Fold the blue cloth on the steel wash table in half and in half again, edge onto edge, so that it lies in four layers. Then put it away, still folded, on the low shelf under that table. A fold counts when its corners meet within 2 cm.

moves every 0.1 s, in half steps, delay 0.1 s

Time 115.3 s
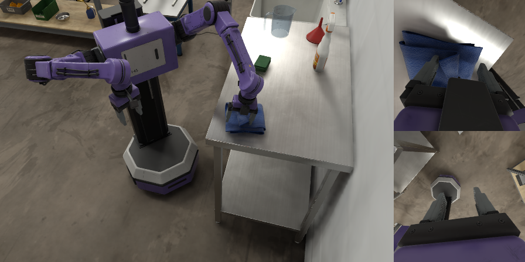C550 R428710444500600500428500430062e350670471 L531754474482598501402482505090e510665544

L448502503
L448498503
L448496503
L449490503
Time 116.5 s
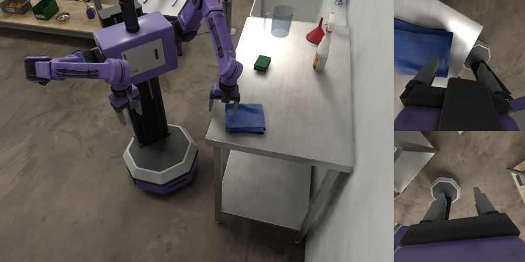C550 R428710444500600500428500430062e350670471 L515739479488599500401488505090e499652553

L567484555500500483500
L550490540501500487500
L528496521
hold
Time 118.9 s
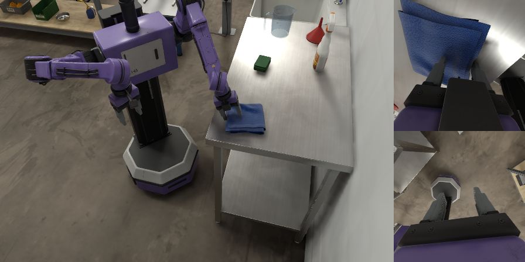C550 R428710444500600500428500430062e350670471 L527759486531595499405531505060e484653545

L506490500500500489500
L504488499500500489500
L504488500499500487500
L506488500500500489500e483498500
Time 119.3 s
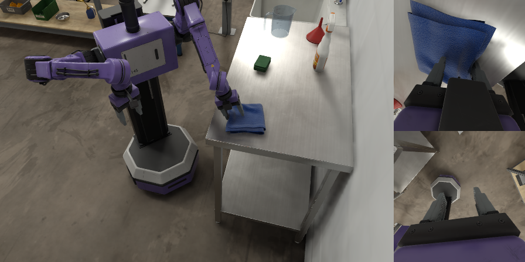C550 R428710444500600500428500430062e350670471 L529758485535594498407535505060e480653544

L507488502500500489500e488498503
L508488499498500490500e495498504
L515488500498500490500e500498504
L521486498499500492500e508496503
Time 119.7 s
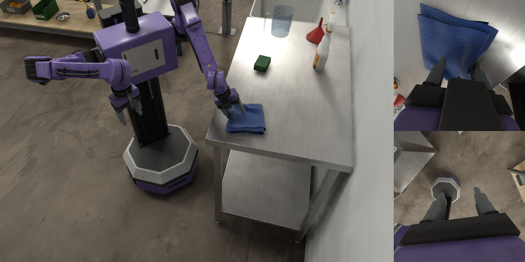C550 R428710444500600500428500430062e350670471 L530756485543590498410543504060e478652545

L525484499e515496505
L525486499500500496500e517498504
L518492502
L509496501
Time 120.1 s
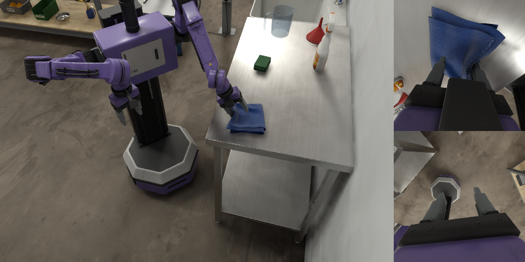C550 R428710444500600500428500430062e350670471 L534753485546589498411546504060e480652545

hold
hold
hold
L500510500501500513500
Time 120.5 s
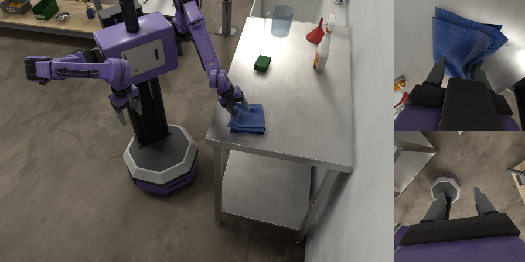C550 R428710444500600500428500430062e350670471 L535752485547588498412547504060e481652546

L500520500502500527497
L500526500502500538500
L500526500501500540493
L498520501501500536500
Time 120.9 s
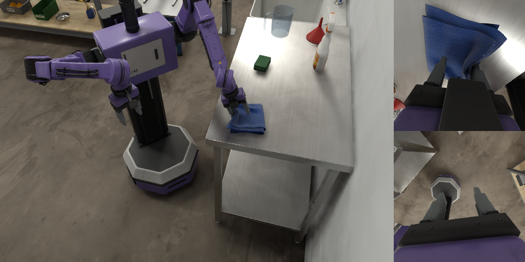C550 R428710444500600500428500430062e350670471 L535756485531595499405531505050e490653547

L492512501500500528488
L487506501501500513500
L484504502499500498487
L483502500500500489500
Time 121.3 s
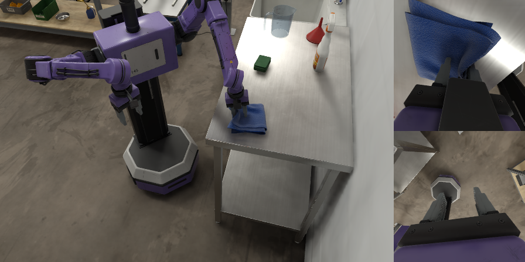C550 R428710444500600500428500430062e350670471 L534758485517599499402517505026e502655550

L483502500499500486490
L483502500499500486490
L486502501499500487497
L492502501
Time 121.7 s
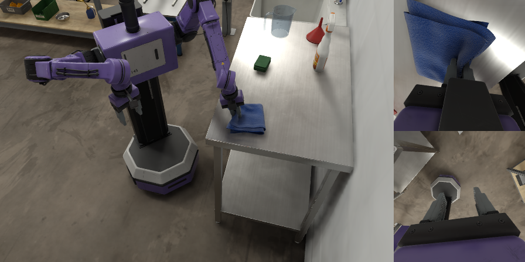C550 R428710444500600500428500430062e350670471 L531758485525597499403525505015e495653548

L496502501501500497497
L500502500500500500500
L500502500500500500494
L500500500500500500494
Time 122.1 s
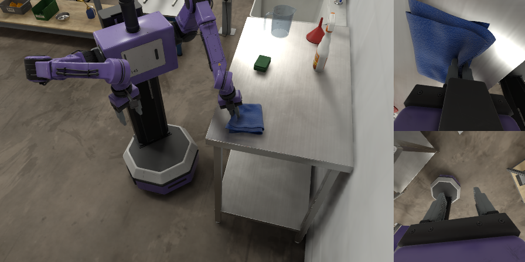C550 R428710444500600500428500430062e350670471 L530759485528596499404528505008e492653547

hold
hold
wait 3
L502484499500500504500
L506468500499500509500
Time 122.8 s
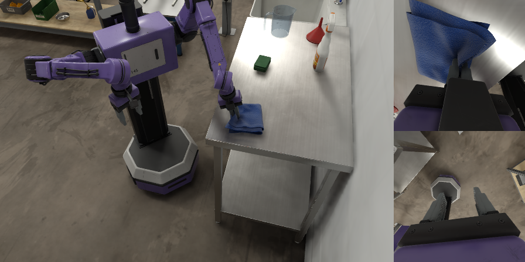C550 R428710444500600500428500430062e350670471 L530759485528596499404528505008e492653548

L515452500501500513500
L523446499501500514500
L536440499501500519500
L551436497502500521500
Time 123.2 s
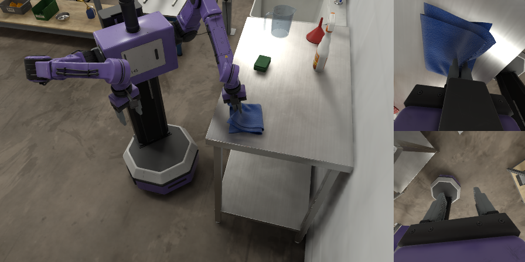C550 R428710444500600500428500430062e350670471 L533750485520598499402520505008e497652552

L563438497502500521500
L571442496501500519500
L578450495501500519500
L584456495501500519500
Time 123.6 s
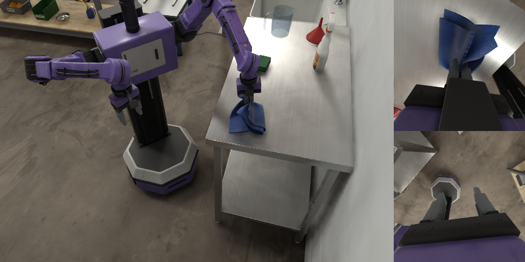C550 R428710444500600500428500430062e350670471 L543740485508600500400508505008e508654557

L589468497502500516500
L593476496501500513500
L591484497499500509500
L587488496498498507500
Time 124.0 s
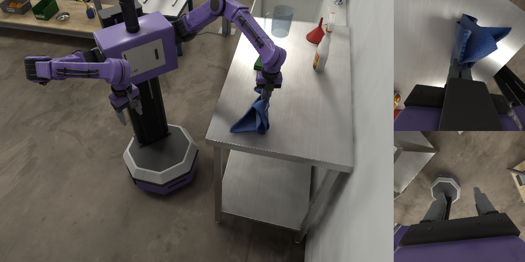C550 R428710444500600500428500430062e350670471 L559733484498600501400498505008e518663555

L570490498500498504500
L552492497501500504500
L529496497
hold
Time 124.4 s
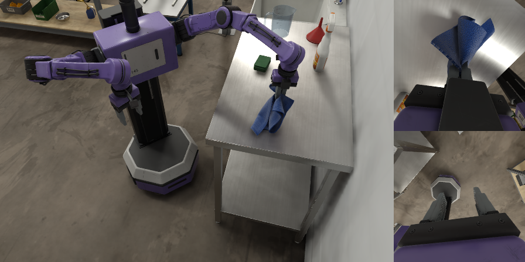C550 R428710444500600500428500430062e350670471 L573731483493600501400493505008e523674549

hold
hold
hold
hold
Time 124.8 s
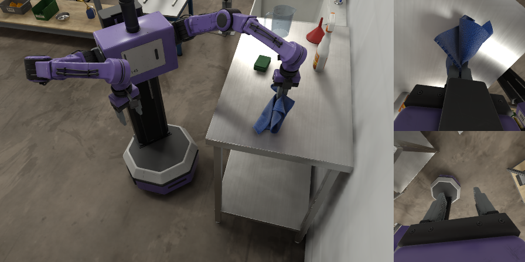C550 R428710444500600500428500430062e350670471 L574731483493600501400493505008e524677547

hold
hold
hold
hold
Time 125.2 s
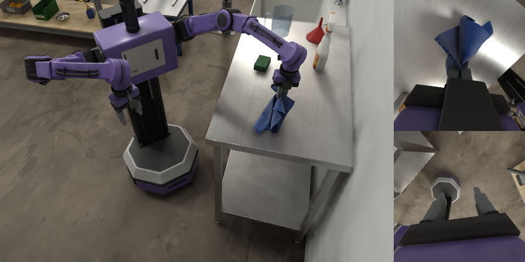C550 R428710444500600500428500430062e350670471 L574731483494600501400494505008e524677547

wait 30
R519504505497498493500
R542510514494494485503
R571520522489488477500
R591524529486484469504
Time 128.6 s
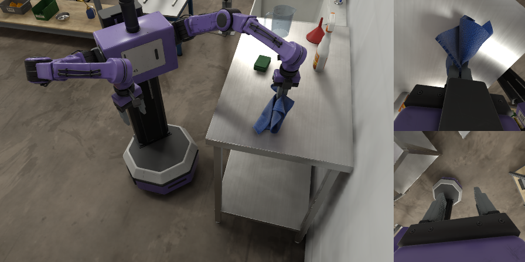C550 R431711445504600498429502429064e350671470 L574731483494600501400494505008e524677547

R608528535483482462500
R618530538481480458500
R623530540481480456500
R624528542481478456505
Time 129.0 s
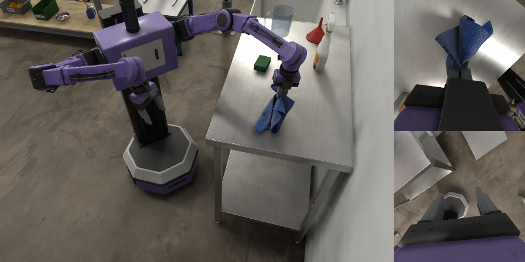C550 R452717451528595489440508420068e353675466 L574731483494600501400494505008e524677547

R624528542482478455500 L500500500499500503500
R622528542482478455500
R622528542481478456500
R622526542481478456505 L498498501500500500500
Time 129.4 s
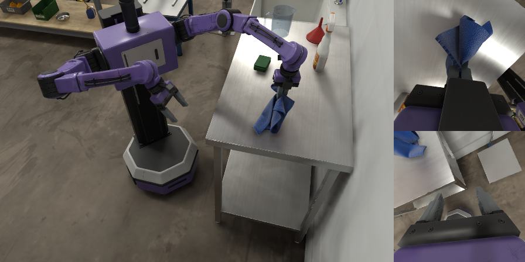C550 R475722458554583484454513412073e360681462 L574731483493600500400493505008e524677547

R623526544481478456500
R621524545481478456500
R619524546480478454500
R619524546480478454504
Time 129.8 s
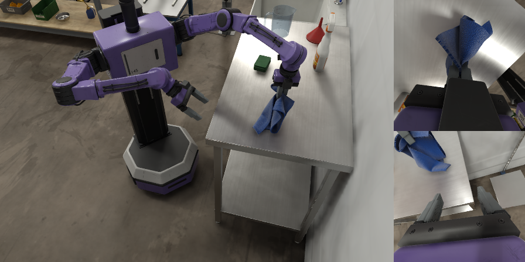C550 R497727466576563484470512405078e371688460 L574731483493600500400493505008e524677548

R618526548482478455500
R615524547481478456500 L500500500
R607522544481480458500
R597518539483482462503
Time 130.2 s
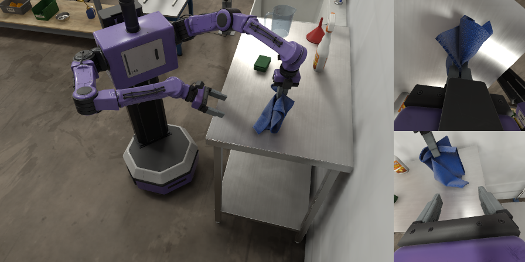C550 R519731475591539489486506401082e385700459 L574731483493600500400493505008e524677548

R575516533488486470500
R552512523491490478500
R529506512
hold
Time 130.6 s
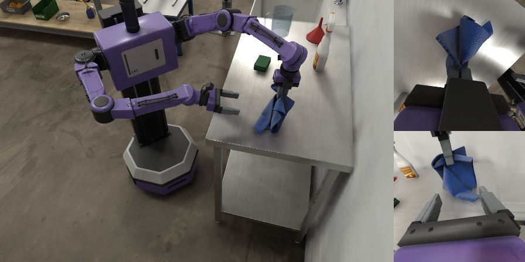C550 R532734480597522495495501400085e396716463 L574731483493600500400493505008e524677548

hold
hold
hold
hold
R500492500e498498501 L498492501e501492504
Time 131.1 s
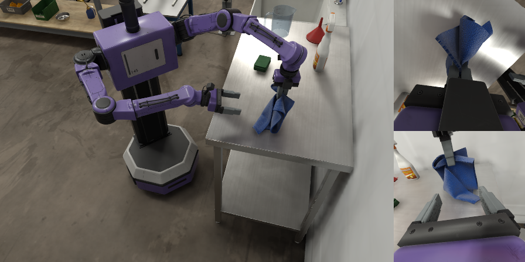C550 R532734480598521495495500400085e397719463 L574731483493600501400493505008e524677547

R498480501e498486501 L498480501e501480504
R498466501e500470500 L498464501e501464504
R498452501e500454500 L498452501e500454500
R500440500e500442500 L500440500e499448498
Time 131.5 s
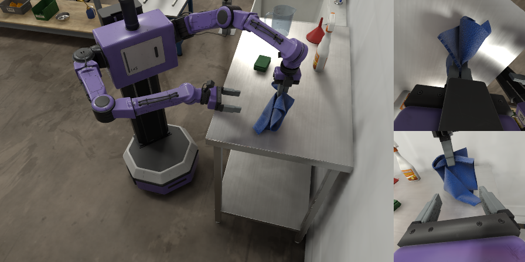C550 R532730480598521495495500400085e397716463 L574726483493600500400493505008e524674548

R500436500e500438500 L500436500e499448498
R500440500e500440500 L500438500e500448500
R498444501e500444500 L500442500e500446500
R500448500e500446500 L501446502e500446500
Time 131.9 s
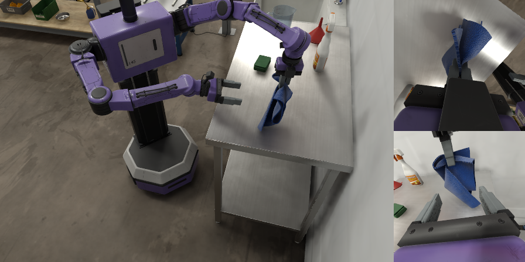C550 R532718480598521495495500400085e397705463 L574715483493600500400493505008e524664548

R500446500e500446500 L498448501e500446500
R500446500e500448500 L498448501e501446502
R498444501e500446500 L498446501e500446500
R498448501e500448500 L500446500e500448500
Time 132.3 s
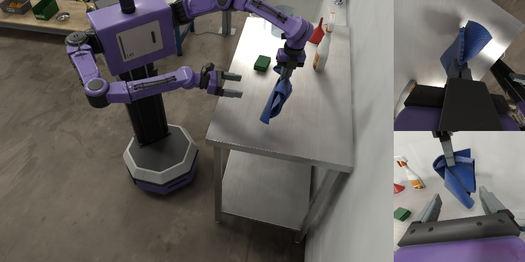C550 R533710480598521495495500400085e397695463 L574707483493600501400493505008e524654548

R500448500e500448500 L500448500e500448500
R500454500e500454500 L500454500e501448502
R500466500e501464502 L500464500e501454504
R501482502e500480500 L498480501e501472502
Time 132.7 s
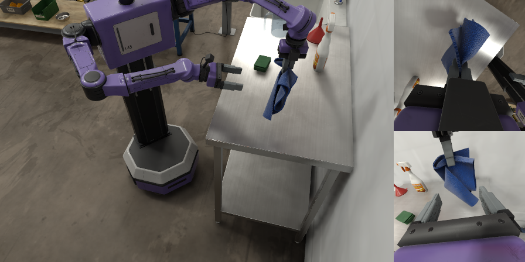C550 R532699480598521495495500400085e397686463 L574696483493600500400493505008e524644548

Re503492501
R500498500
hold
hold
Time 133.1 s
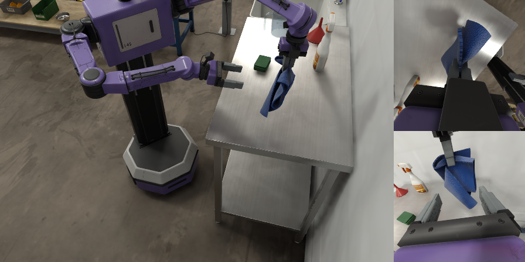C550 R533698480598521495495500400085e397683464 L574695483493600501400493505008e524640548

hold
hold
L500498500
hold
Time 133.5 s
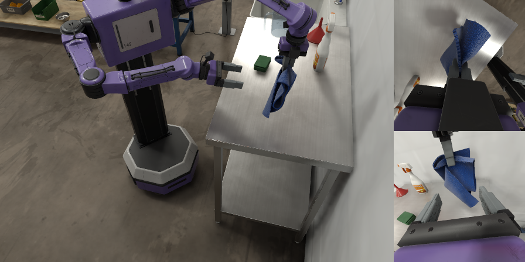C550 R532698480598521495495500400085e397683464 L574695483493600500400493505008e524640548

hold
hold
hold
hold
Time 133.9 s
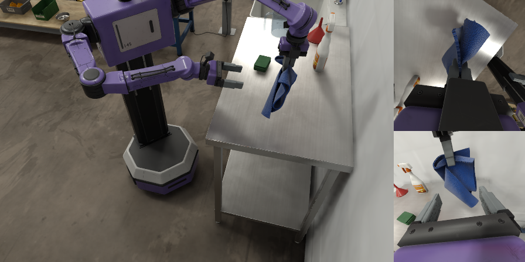C550 R533698480598521495495500400085e397683464 L574695483493600501400493505008e524641548

hold
hold
hold
hold
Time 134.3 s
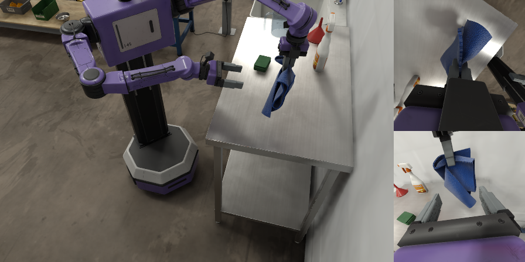C550 R533698480598521495495500400085e397683464 L574695483493600501400493505008e524641548

hold
hold
hold
hold
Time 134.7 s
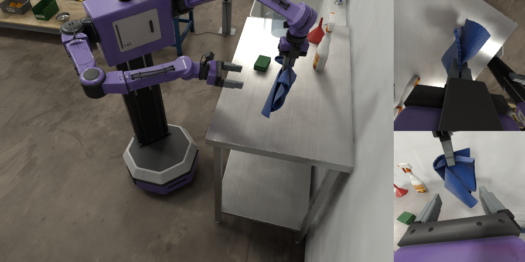C550 R532698480598521495495500400085e397683464 L574695483493600501400493505008e524641548

hold
hold
hold
hold
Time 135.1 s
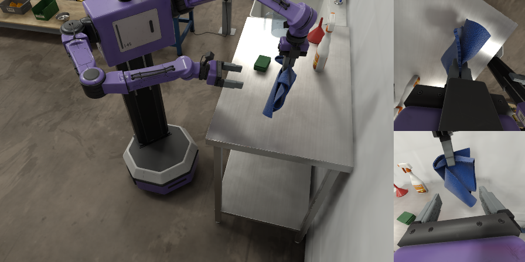C550 R532698480598521495495500400085e397683464 L574695483493600501400493505008e524641548

hold
hold
hold
hold
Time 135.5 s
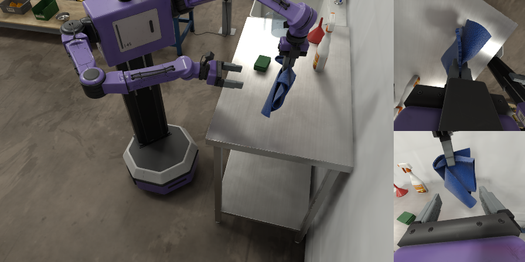C550 R532698480598521495495500400085e397683464 L574695483493600501400493505008e524641548

hold
hold
hold
hold
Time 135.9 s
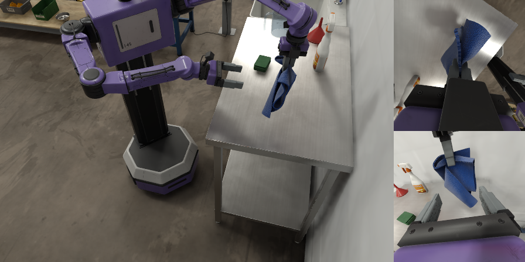C550 R532698480598521495495500400085e397683464 L574694483493600501400493505008e524641548

hold
hold
hold
hold
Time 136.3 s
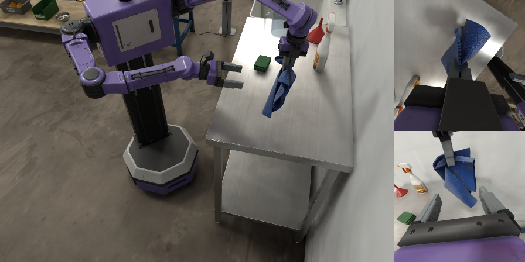C550 R532698480598521495495500400085e397683464 L574694483493600501400493505008e524641548

hold
hold
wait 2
R496500501 L496498501
R482498503503498497500 L487490501500508500500
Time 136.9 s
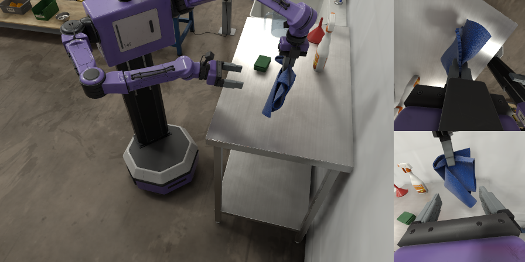C550 R532698480598521495495500400085e397683464 L574694483493600501400493505008e524641548

R461494505507496495500 L477482501500516500500
R434490507512492491500 L459470499500528500500
R412486511517490489500 L446460500500536500500
R396486513521486488500 L440456500500542500500
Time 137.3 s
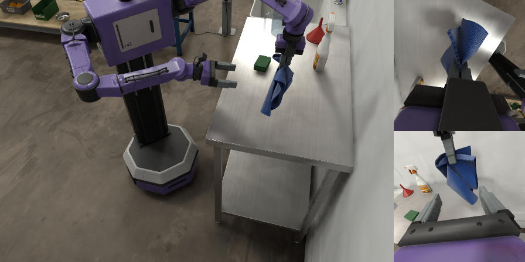C550 R525697481598518499498505400085e391685461 L569691483493600501402493517008e523637549

R387484514523486487500 L440454500501542502500
R384482516524484484500 L440456500501542502500
R385482519528484483496 L442456499501542502500
R386480521529482482500 L442456499500544500500
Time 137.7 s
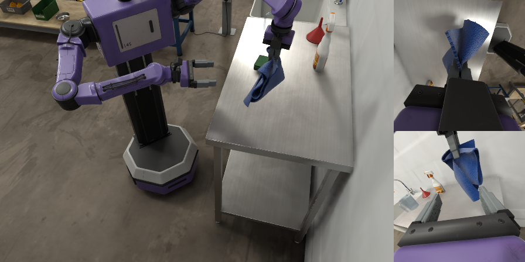C550 R507694484599510508506518402085e371692458 L560684483494600503408493539008e519630553

R385478526531480481490 L442456499500544500500
R393474529534478478500 L440456500500544500500
R405474533536478477492 L440456500501542502500
R422474531534478478500 L442454499501542502500
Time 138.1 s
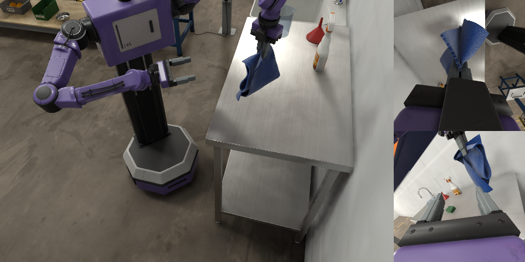C550 R483690489597493522523537410062e349698462 L547675483495600504424494565008e516624556

R436478527531480481497 L444456498501542502500
R452482521524484484500 L444456498500542500500
R467486515517488489500 L442458499500542500500
R482492509510494494500 L442456499500544500500
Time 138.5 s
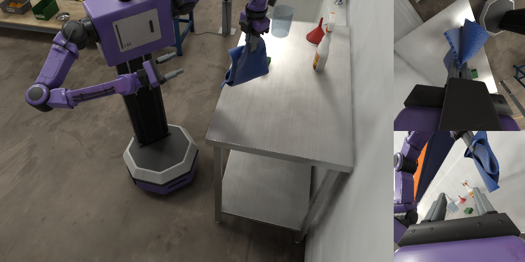C550 R472686493593478530537549421060e338702467 L537667482496600506444493583008e512620558

L442456499501544502500
L442456499501544502500
L444456498500542500500
R500500500 L442456499500542500500
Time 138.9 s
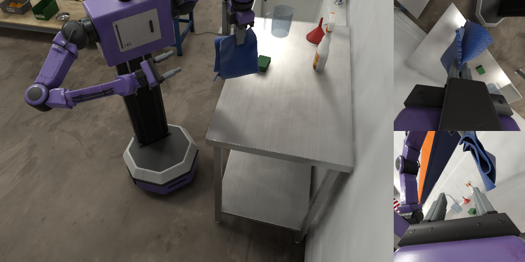C550 R471685494592476531539551424060e337703469 L526659482498600507469493595008e509617559

L442456499500542500500
L441456497501542502500
L441456497500542500500
L441456497500542500500
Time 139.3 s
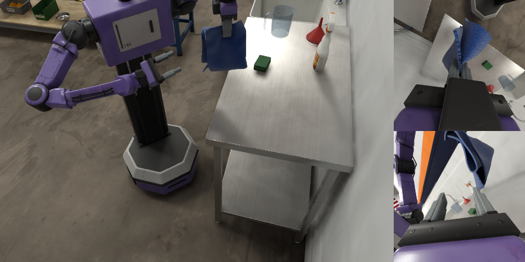C550 R471685494592476531539551424060e337703469 L515650482500600507495493600008e505615559

L442458499500544500500
L444458498501542502500
L446460500501540502500
L456468498500532500500
